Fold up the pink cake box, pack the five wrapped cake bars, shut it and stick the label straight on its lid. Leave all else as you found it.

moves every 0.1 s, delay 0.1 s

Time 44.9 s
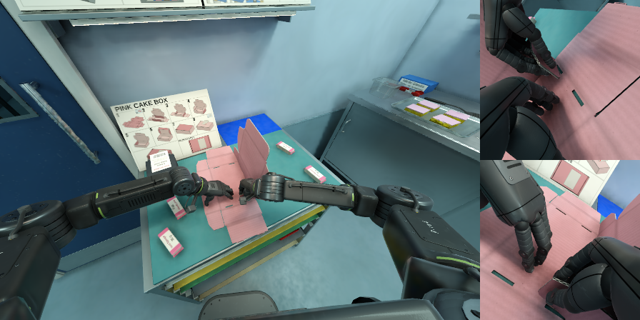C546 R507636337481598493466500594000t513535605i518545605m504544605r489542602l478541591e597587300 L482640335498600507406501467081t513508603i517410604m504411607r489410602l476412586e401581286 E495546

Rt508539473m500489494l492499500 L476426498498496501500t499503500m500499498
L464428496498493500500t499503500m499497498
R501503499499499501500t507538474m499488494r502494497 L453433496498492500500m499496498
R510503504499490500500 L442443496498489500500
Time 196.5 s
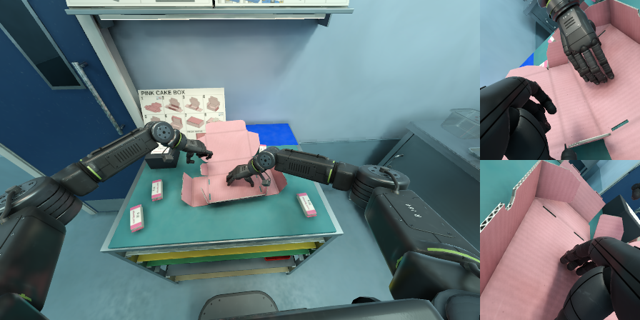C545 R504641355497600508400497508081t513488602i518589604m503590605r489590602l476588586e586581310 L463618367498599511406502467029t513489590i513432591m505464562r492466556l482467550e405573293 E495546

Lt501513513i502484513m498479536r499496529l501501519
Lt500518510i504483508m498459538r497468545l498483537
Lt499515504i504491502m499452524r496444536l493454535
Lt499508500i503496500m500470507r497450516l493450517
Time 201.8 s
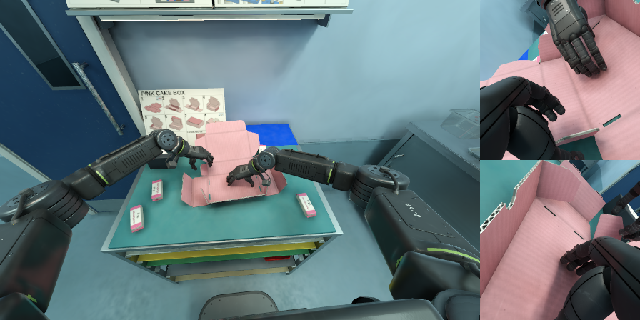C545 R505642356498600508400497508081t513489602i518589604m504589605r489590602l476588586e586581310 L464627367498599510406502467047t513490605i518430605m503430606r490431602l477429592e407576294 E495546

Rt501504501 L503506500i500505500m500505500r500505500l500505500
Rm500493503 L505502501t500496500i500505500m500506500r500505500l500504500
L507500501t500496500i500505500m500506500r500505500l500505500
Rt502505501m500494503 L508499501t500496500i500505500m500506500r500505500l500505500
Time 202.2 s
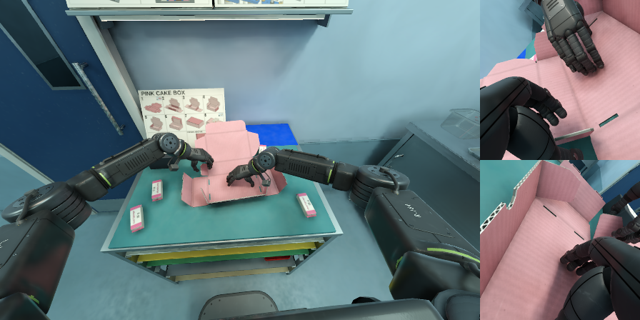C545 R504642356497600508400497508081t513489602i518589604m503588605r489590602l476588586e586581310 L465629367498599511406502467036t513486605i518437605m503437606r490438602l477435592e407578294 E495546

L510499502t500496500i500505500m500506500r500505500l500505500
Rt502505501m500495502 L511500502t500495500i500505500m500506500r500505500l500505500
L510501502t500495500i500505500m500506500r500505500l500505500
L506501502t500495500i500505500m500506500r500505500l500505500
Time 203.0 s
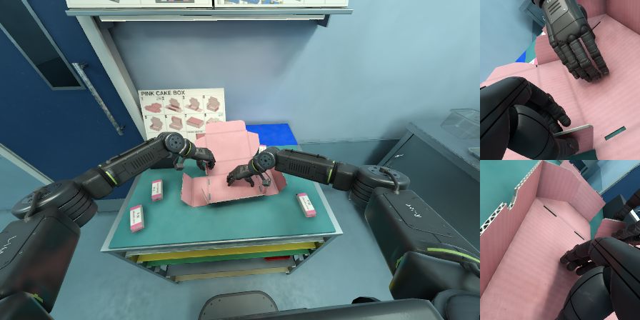C545 R505642356498600508400497508081t513490602i518589604m503589605r489590602l476588586e586581310 L469629368498599511406502467010t513474605i518450606m503453606r490451602l476450592e410578295 E495546

Lt500494500i500506500m500505500r500506500l501506500
Lt500493499i500506499m500503499r500505500
Rm500496502 Lt501490497i500505498m500503498r500502499l500506500
Lt503475489i499511495m501507496r501505498
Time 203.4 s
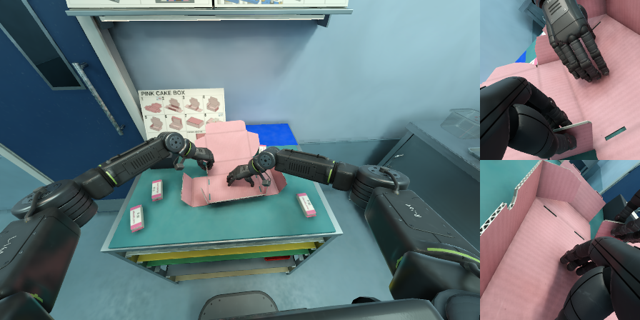C545 R505642356498600508400497508081t513490602i518589604m503589605r489590602l476588586e586581310 L469629368498599511406502467001t513470605i518457605m503456606r489455603l477456592e410578295 E495546

Rt502504501 Lt505464478i499516491m501512493r501507497
Lt506462475i499517490m501513492r501508496
Lt506463476i499518489m500515491r501509496l500501500
L499500501t506464477m500515492
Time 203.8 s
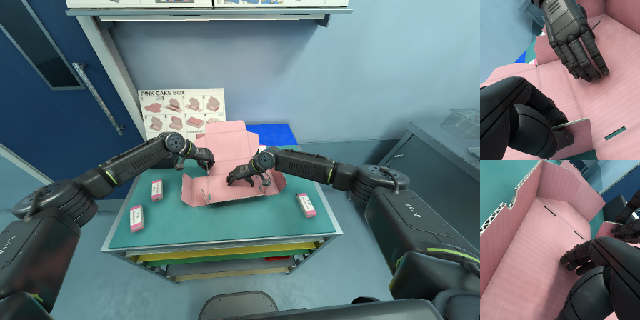C545 R504642355498600508400497508081t513490602i518589604m503589605r489590602l476588586e586581310 L469629368498599511406502467000t512467604i517458604m504456606r489454603l477459592e410578295 E495546

hold
Rm501497502 Li499518490
hold
hold
Rm500497502
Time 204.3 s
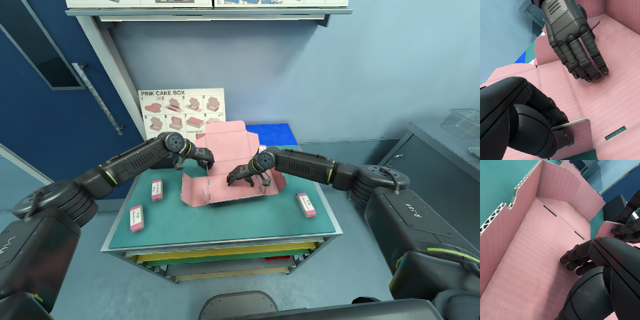C545 R504642356498600508400497508081t513490602i518589604m504589605r489590602l476588586e586581310 L469629368498599511406502467000t512467604i517458604m503457606r489455603l477460592e410578295 E495546

Rt502503500
hold
Lr502510495
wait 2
L501502493504499501500
L502503486508499501500
Rt502504501m500497501 L503506480512499502500
L504509477513500502500
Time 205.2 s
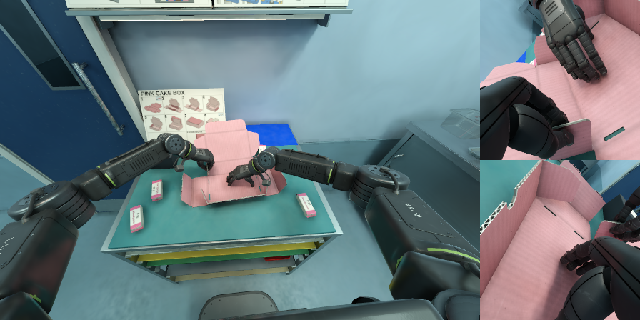C545 R504642355498600508400497508081t513490602i518589604m504590605r489590602l476588586e586581310 L469629366497599516406502467000t512467604i517458604m503457606r490455603l477460592e406578292 E495546

L504513477513500502500r501508496
L503516477513500502500
Rt503504501 L503519479513500501500
R502510499t503504501m500497502 L502521481512500501500e489511483
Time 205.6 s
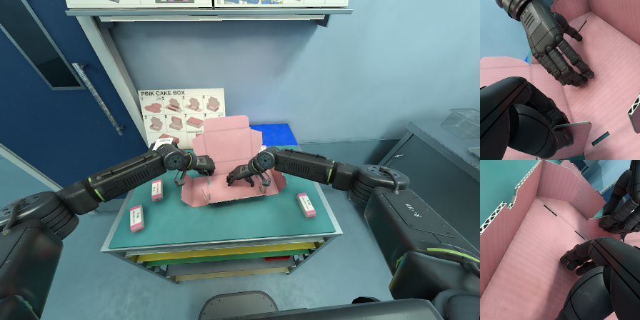C545 R505642356498600508400498508081t513490602i518589604m503590605r489590602l476588586e586581310 L470631361494595529406504468000t511467604i517458604m503457606r490456602l477460592e402580288 E495546

R506488498 L502517487508500501500e493509488
R513464496498500499500 L500513492t508464477r501506497l502502499e496505494
R528445493496500499500 L499510495500499500500
R544439489495500499500t498507503i500493502m500498500r500496500l500498501 Lt507463476m501512493r500503499
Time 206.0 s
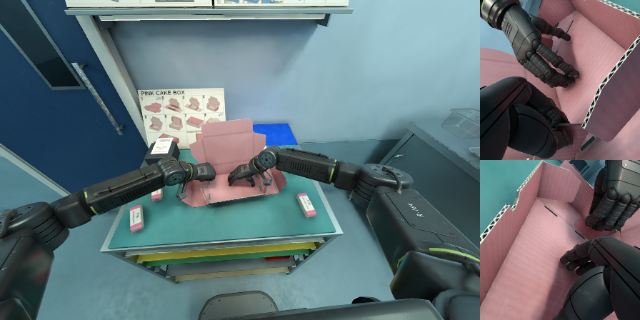C546 R507636354499600507400499508081t516494603i518589604m503587606r489590602l476588586e591576309 L471634356493591542405507469000t511467604i517458604m503458605r490457601l475460592e398582283 E495546

R560452485493500499500t497514502i500487502m500494499r500491500l500494503
R568471484492500499500t497516501i500485501m500491499r500487500l500492504e547481471
R554499487t499510500i500489500m500490499r500487500e532493477
R532521492t500505499i500491499m500489499r500487500l501494503e515504486 L499507498
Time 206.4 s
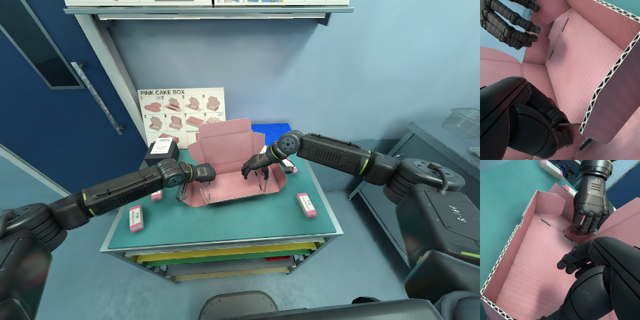C546 R525623350500600500400500508057t513508605i518575606m503580606r489579602l476581589e605570301 L471634356493590542405507469000t511467604i517458604m503457605r489456601l475460592e398582283 E495546

R513531496t500501500i500496500m500489500r500494500l501491502e502510495
R503529498t500504500i500494500m500494500r500494500l500488502
R500519499i500495500m500492500r500495500l500488500
Ri500495500m500495500r500495500l500492499
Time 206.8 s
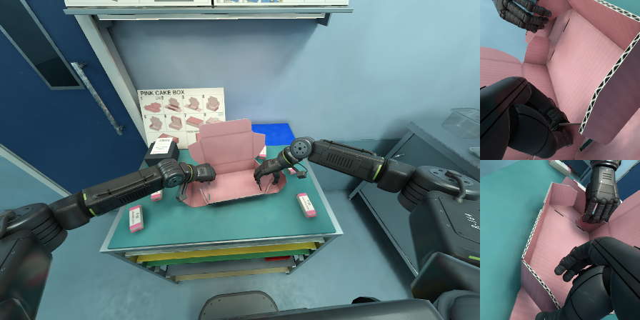C546 R530631349500600498400500508044t513512605i518567605m503569605r489569602l477569593e605573300 L471634356493590542405507469000t511467604i517458604m503457605r489456601l475460592e398582283 E495546

R500503499500500500500t500503500i500495500m500495500r500495500l500500499
R500501499t500504500i500496500m500496500r500495500l500498500
Rt500504500
Rt500508498i500496499l500498500
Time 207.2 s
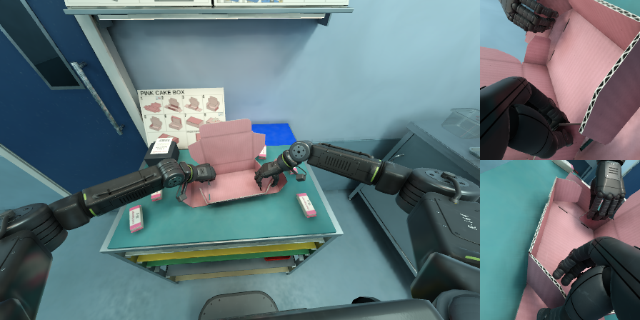C546 R530632349500600498400500508035t513515605i518562605m503563605r489563602l477565592e605573300 L471634356493590542405507469000t511467604i517458604m503457605r489456601l475460592e398582283 E495546

Rt500502500i500499500m500499500
Rt500502500i500498500m500497500r500498500l500498500
Rt500502500i500497500m500495500r500495500l500495500
Rt500504500i500496500m500495500
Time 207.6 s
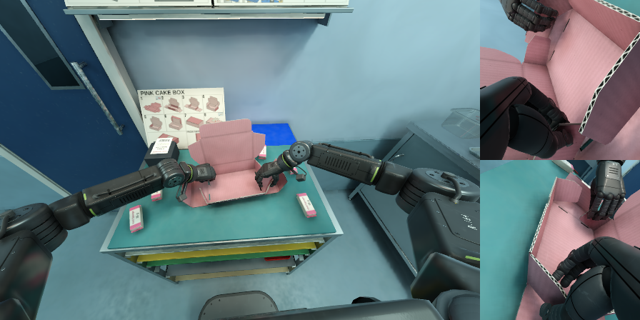C546 R530632349500600498400500508027t513520604i518559605m504559605r489560602l477562592e605573300 L471634356493590542405507469000t511467604i517458604m503457605r489456601l475460592e398582283 E495546

Rt500504500i500496500m500495500r500495500l500495500
Rt500503500i500496500m500495500r500495500l500495500 Li499519489r501504498
Rt500503500i500496500m500495500r500495500l500495500
Rt500504500i500496500m500495500r500495500l500495500
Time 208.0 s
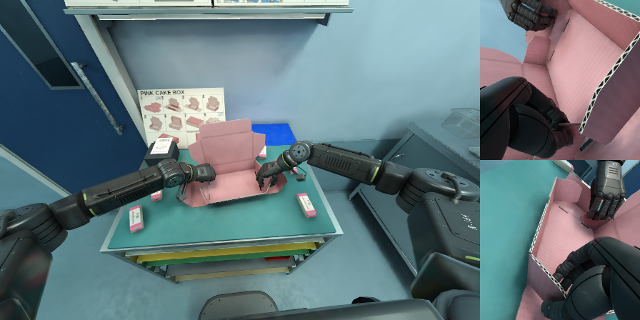C546 R530632349500600498400500508018t513524604i518554605m504554605r489554602l477556592e605573300 L471634356493590542405507469000t511467604i517458604m503457605r489457601l475460592e398582283 E495546

Ri500496500m500495500r500495500l500495500
Rt500504500i500496500m500495500r500495500l500495500
Rt500504500i500496500m500495500r500495500l500495500
Rt500504500i500496500m500495500r500495500l500495500
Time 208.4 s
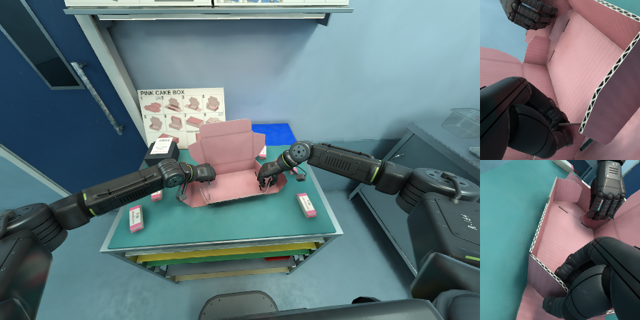C546 R530632349500600498400500508008t513528604i518550605m504548605r489548602l477550592e605573300 L471634356493590542405507469000t511467604i517458604m503457605r490457601l475460592e398582283 E495546

Rt499504500i500495500m500496500r500495500l500496500
Rt499505500i500495500m500497500r500497500
Rt500507498i500496499m500498499r500496500l500496500
Rt503522490i499489495m500494496
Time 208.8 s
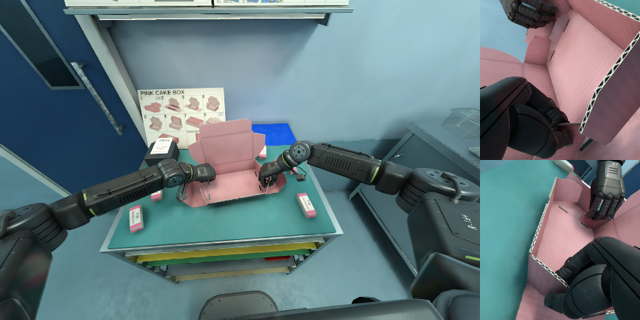C546 R530632349500600498400500508001t513531605i518546606m503543606r489542602l477544592e605573300 L471634356493590542405507469000t511467604i517458604m504457605r490457601l475460592e398582283 E495546

Rt505534479i498482490m501490494
Rt506536476i498479488m501489493
Rt505536476i498478488m500487493r502493497l501499500
Rt504535477l501498500
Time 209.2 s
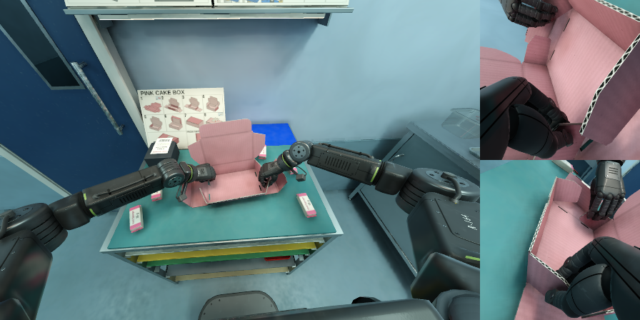C546 R530632349500600498400500508000t514534604i518545605m505543605r489541603l476541592e605573300 L471634356493590542405507469000t511467604i517458604m504457605r490457601l475460592e398582283 E495546

hold
Rr501495497
R499500500
hold
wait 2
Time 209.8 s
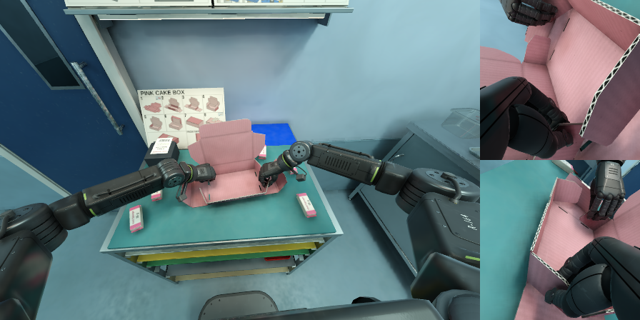C546 R530632349500600498400500508000t514534604i518544605m505542605r490539602l477539592e605573300 L471634356493590542405507469000t511467604i517458604m504457605r490457601l475460592e398582283 E495546

hold
R498500500
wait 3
R499501503499499500500
R498502507497497500500
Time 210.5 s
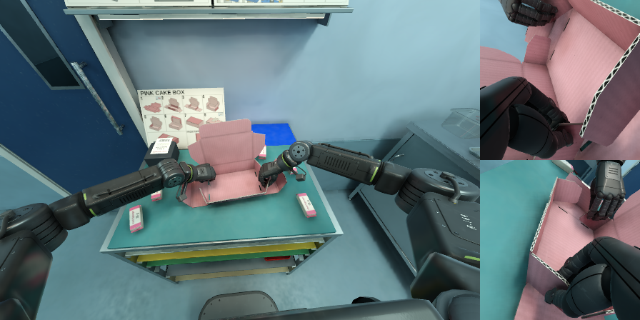C546 R530633349500600498400500507000t514534604i518544605m505542605r490539602l477539592e605574300 L471634356493590542405507469000t511467604i517458604m504457605r490457601l475460592e398582283 E495546

R498505511494497500500
R497508514491498500500
R496511514489500500500
R496512513490500500500
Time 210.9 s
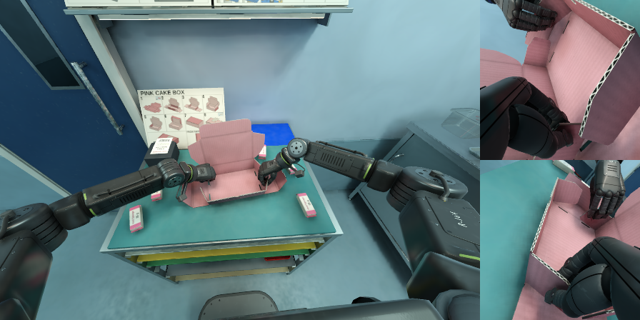C546 R530634352499600490400500504000t514534604i518544605m505542605r490540602l477539592e599576304 L471634356492590542405507469000t511467604i517457604m504458605r490457601l475461592e398582283 E495546

R496511510493501500500
R497509507t504536476i498481489
R498507504
hold
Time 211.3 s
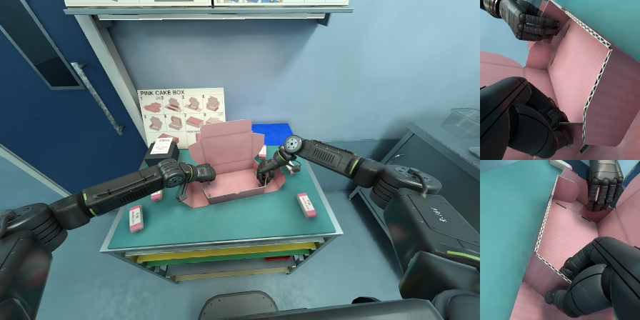C546 R529637355499598482400500505000t514534604i518543605m505543606r490541603l477539592e594578306 L471634356492590542405507468000t511467604i517457604m504458605r490457601l474461592e398582283 E495546

Lt507463475i499520488r501503499l505501500
Rt504535477m500487492r501492496
R499502500
hold
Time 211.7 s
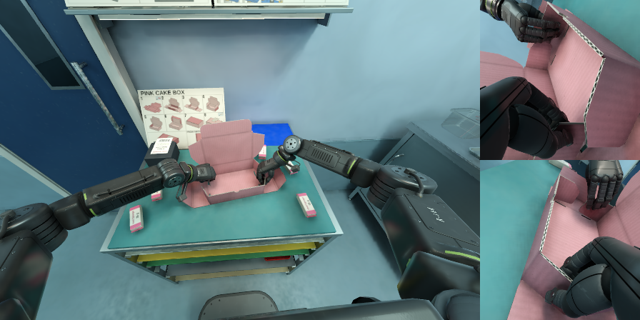C546 R529638355499598482400500505000t514534604i518544605m504543606r489541603l477539592e594578306 L471634356492590542405507469000t511466604i517457604m504457605r490457601l475461592e398582283 E495546

Rt504535477r503491495
hold
hold
R499502497500501500500 L499507498497501499500
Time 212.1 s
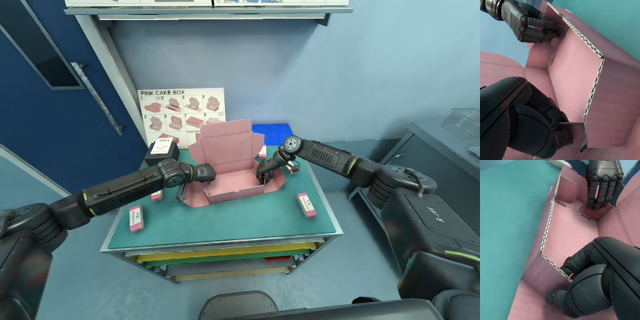C546 R529638355499598482400500505000t514534604i518543605m502542606r490541603l477539592e594578306 L471634356492590542405507468000t511466604i517457604m504457605r490456601l475461592e398582283 E495546

R499502493500503500500i498481490r501492495 L499507498497503499500
R499502487500506500500 L499507498497506499500
R498502481501509499500 L498506498497508499500
R497502478501511499500t504535477r500494496 L498506498497510499500
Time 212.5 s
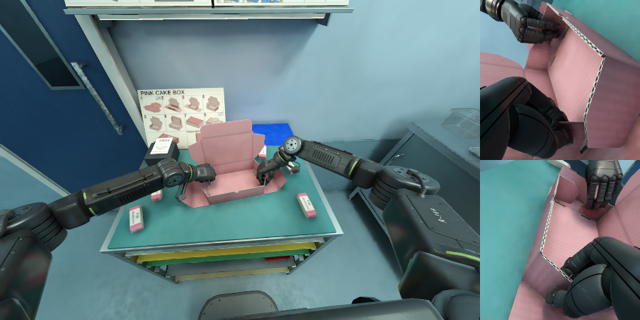C546 R529638354498598482400500507000t513534604i517544605m502542605r491540602l477539592e596578305 L471635356494590542404507471000t512466604i517457605m504457605r490457601l475461592e398581283 E495546

R497502477500511500500 L498506498498510499500
R497502480500509500500 L499506498498509500500t506464476i499522486r500502499l504498500
R498502484500507500500 L499505499498507500500
hold
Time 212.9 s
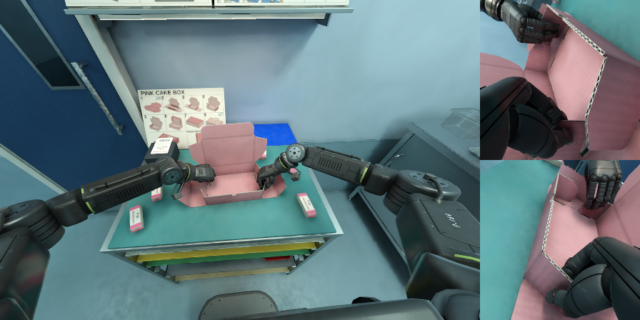C546 R528638347497598483402500519000t513534604i517544605m502542605r489540601l477539592e603577301 L471635356499590543402507483000t512466603i517456605m504458605r490458601l476463591e398579284 E495546

R499502494t504534478i499479488r501495498 L500505499i499523486l502496501
hold
hold
hold
